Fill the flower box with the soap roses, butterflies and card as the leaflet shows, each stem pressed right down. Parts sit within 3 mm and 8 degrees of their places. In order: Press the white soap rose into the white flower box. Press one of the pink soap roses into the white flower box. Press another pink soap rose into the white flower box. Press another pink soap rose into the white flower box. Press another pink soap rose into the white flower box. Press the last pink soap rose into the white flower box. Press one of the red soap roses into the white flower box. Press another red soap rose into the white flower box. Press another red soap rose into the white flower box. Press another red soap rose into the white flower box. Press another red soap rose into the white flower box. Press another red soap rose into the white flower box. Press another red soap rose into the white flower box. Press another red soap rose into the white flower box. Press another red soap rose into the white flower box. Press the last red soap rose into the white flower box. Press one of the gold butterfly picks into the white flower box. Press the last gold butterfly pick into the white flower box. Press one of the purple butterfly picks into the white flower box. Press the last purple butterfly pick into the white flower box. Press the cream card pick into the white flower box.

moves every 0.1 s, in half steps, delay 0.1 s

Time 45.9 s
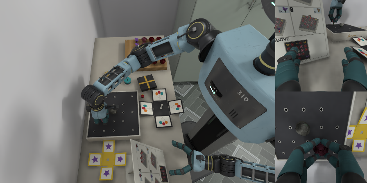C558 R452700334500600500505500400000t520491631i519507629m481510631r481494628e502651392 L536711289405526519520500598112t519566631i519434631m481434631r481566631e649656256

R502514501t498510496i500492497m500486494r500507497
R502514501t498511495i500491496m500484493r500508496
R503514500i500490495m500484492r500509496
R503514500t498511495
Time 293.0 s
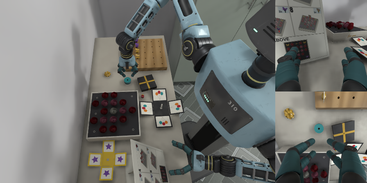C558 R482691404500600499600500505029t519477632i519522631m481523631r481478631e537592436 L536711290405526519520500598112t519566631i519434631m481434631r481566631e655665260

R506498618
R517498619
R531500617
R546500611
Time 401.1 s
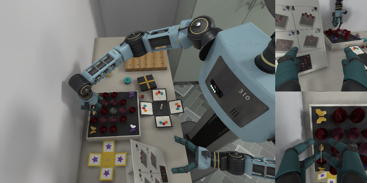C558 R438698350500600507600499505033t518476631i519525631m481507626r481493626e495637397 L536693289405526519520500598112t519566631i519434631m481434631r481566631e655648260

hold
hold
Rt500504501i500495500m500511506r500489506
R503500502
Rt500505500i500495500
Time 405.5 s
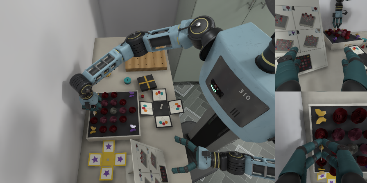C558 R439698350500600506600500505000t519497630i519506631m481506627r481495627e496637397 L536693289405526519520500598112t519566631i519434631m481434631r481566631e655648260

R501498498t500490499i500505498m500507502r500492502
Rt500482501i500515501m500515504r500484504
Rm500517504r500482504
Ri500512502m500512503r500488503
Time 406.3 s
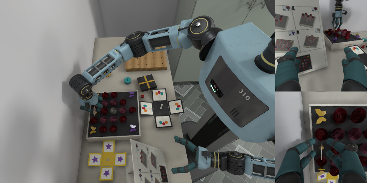C558 R439698350500600507600499505027t519478631i519522631m481522631r481478631e495637397 L536693289405526519520500598112t519566631i519434631m481434631r481566631e656648260

hold
hold
hold
R503488500
R503476500
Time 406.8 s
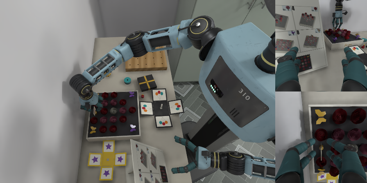C558 R439698350500600507600499505028t519478631i519522631m481522631r481478631e495637397 L536693289405526519520500598112t519566631i519434631m481434631r481566631e655648260

R503458500
R507446500
R522436501499500502500
R542434502
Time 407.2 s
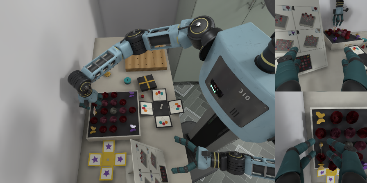C558 R439691350500600507600500505028t519478631i519522631m481522631r481478631e495635399 L536693289405526519520500598112t519566631i519434631m481434631r481566631e655648260

R556442502
R559454502
R542472502
R523486500
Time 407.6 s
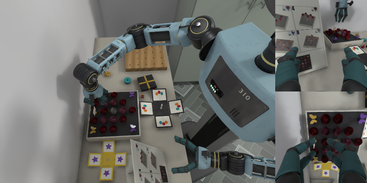C558 R448682351498600507600501505028t519478631i519522631m481522631r481478631e497633405 L536693289405526519520500598112t519566631i519434631m481434631r481566631e655648260

hold
hold
hold
R519490502t500494500i500506500m500506500r500494500
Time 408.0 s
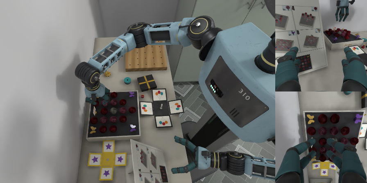C558 R449681351499600507600500505028t519478631i519522631m481522631r481478631e497633407 L536693289405526519520500598112t519566631i519434631m481434631r481566631e655648260

R536478505t500482500i500518500m500518500r500482500
R552468507t500471500i500529500m500529500r500471500
R563462510t500465500i500536500m500536500r500464500
R572458512t500473500i500529499m500529499r500471499
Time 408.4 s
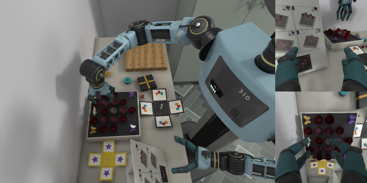C558 R455677351499600507600501505071t519455632i519542632m481543632r481457632e498632410 L536693289405526519520500598112t519566631i519434631m481434631r481566631e655648260

R579456515
R577458514
R573460513501500496500
R560466511
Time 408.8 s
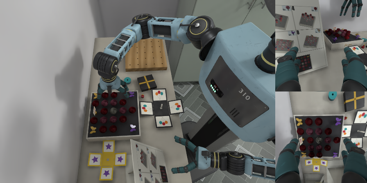C558 R468670354498600507600501505111t519434631i519565631m481565631r481435631e502629417 L536693289405526519520500598112t519566631i519434631m481434631r481566631e655648260

R550472510e509472524
R538478506
R529482505
R519490502
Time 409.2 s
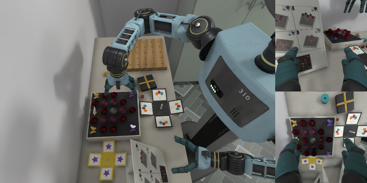C558 R476665356500600507600500505111t519434631i519566631m481566631r481434631e504625421 L536693289405526519520500598112t519566631i519434631m481434631r481566631e655648260

hold
hold
hold
hold
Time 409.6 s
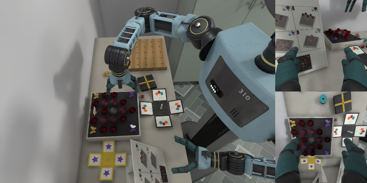C558 R478664356500600507600499505111t519434631i519566631m481566631r481434631e504624422 L536693289405526519520500598112t519566631i519434631m481434631r481566631e656648261

hold
hold
hold
hold
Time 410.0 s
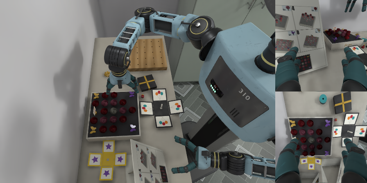C558 R478664356500600507600499505111t519434631i519566631m481566631r481434631e504624422 L536693289405526519520500598112t519566631i519434631m481434631r481566631e656648261

hold
hold
hold
hold
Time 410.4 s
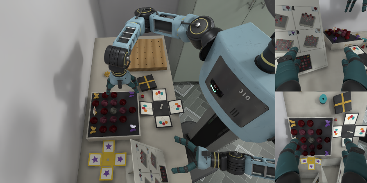C558 R478664356500600507600499505111t519434631i519566631m481566631r481434631e504624422 L536693289405526519520500598112t519566631i519434631m481434631r481566631e656648261

done
